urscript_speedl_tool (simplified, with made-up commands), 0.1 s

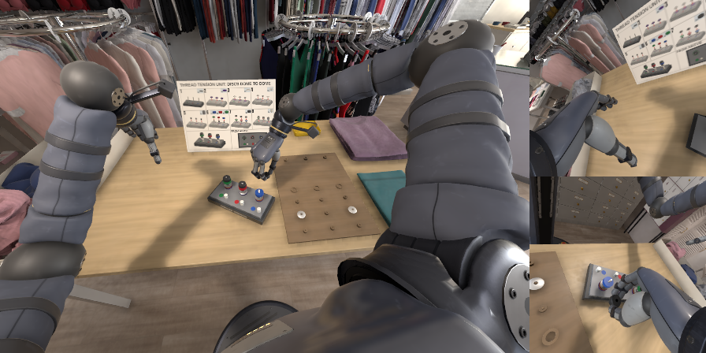R 7 435 408, 0 100 0, -75 0 -66, 18, tips 15 31 124, 23 64 125, 6 65 125, -10 43 56, -22 42 51. L -305 308 391, 0 100 0, 47 0 -88, 96, tips 15 12 123, 21 -106 124, 4 -106 125, -13 -107 122, -28 -104 102. Base. Camera 545, 0 74 67, 100 0 0

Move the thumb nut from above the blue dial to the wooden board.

right: speedl(in_tool([-0.032, -0.058, -0.007, 0.04, -0.06, 0.67]), a=5)
right: rq_move(248)
right: set_thumb([0.000, 0.000, 0.000])
right: set_index([0.000, 0.000, 0.000])
right: set_middle([0.000, 0.000, 0.000])
right: set_ring([0.000, 0.000, 0.000])
right: set_little([0.000, 0.000, 0.000])
left: speedl(in_tool([0.000, 0.000, 0.000, 0.00, 0.00, 0.00]), a=5)
left: rq_move(0)
left: set_thumb([0.000, 0.000, 0.000])
left: set_index([0.000, 0.000, 0.000])
left: set_middle([0.000, 0.000, 0.000])
left: set_ring([0.000, 0.000, 0.000])
left: set_little([0.000, 0.000, 0.000])
set_base([0.000, 0.000, 0.00])
